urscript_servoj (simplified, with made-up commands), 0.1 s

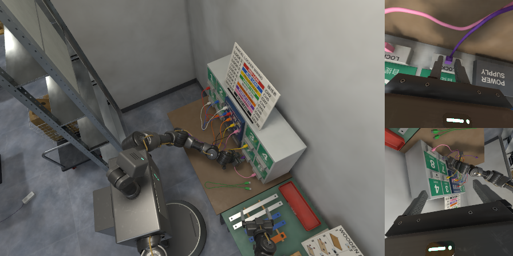R joints 79 56 -82 109 -40 16 70, 541 -171 399, 18 80 -57, -98 22 0, 110. L joints 33 24 -60 72 -1 -53 71, 655 235 64, 67 11 -73, -17 98 -1, 28. Torso joints 923. Base. Camera 308 -339 1643, 5 50 -86, 96 -26 -10
right: servoj([1.3741, 0.9695, -1.4229, 1.8992, -0.7038, 0.2778, 1.2279])
right: rq_move(0)
left: servoj([0.5830, 0.4140, -1.0493, 1.2564, -0.0141, -0.9185, 1.2366])
left: rq_move(190)
set_torso([0.923])
set_base([0.000, 0.000, 0.0000])

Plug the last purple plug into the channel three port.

right: servoj([1.3742, 0.9688, -1.4231, 1.8980, -0.7040, 0.2782, 1.2276])
left: servoj([0.5767, 0.4233, -1.0475, 1.2852, -0.0141, -0.9364, 1.2372])
set_base([0.000, 0.000, 0.0001])
